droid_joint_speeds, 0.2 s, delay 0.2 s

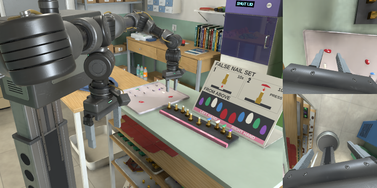R joints 103 20 -90 138 -84 12 -152, 361 -135 1098, 0 0 -100, 0 -100 0, 110. L joints 86 101 -113 98 -64 -2 -129, 232 672 914, 0 -1 -100, -57 -82 1, 42. Torso joints 829. Base. Camera 754 -617 1489, -45 80 -40, 87 49 -1

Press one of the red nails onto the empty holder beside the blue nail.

[0.00, -0.01, 0.00, 0.00, 0.00, 0.00, 0.01, 0.00, -0.03, -0.01, -0.04, -0.03, 0.08, 0.00, -0.04, 0.62, 0.000, 0.000, 0.000, 0.00]
